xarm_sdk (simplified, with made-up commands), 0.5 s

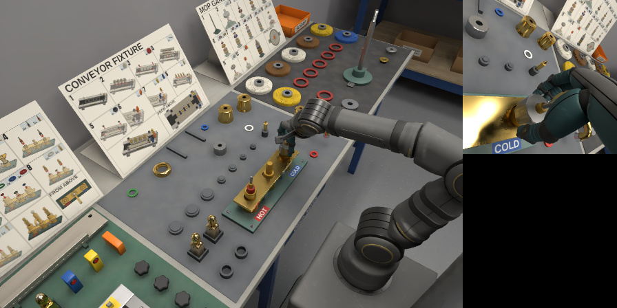R 368 -106 94, -1 1 -100, 74 -67 -1, 43, tips 13 11 105, 21 67 106, 5 67 106. Base. Camera 85 541 779, 41 -56 -72, -81 -59 -1
arm.set_servo_cartesian([368.2, -105.7, 94.1, -179.2, 0.3, 47.7])
arm.set_gripper_position(454)
arm.move_thumb(13.2, 11.4, 104.7)
arm.move_index(20.5, 66.9, 105.6)
arm.move_middle(4.8, 67.2, 105.8)
base.move(0.0, 0.0, 0.0)

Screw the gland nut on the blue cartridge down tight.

arm.set_servo_cartesian([368.5, -106.6, 95.3, -180.0, -0.1, 122.1])
arm.set_gripper_position(448)
arm.move_thumb(12.2, 11.5, 104.7)
arm.move_middle(4.8, 67.0, 105.8)
base.move(0.1, 0.0, 0.0)
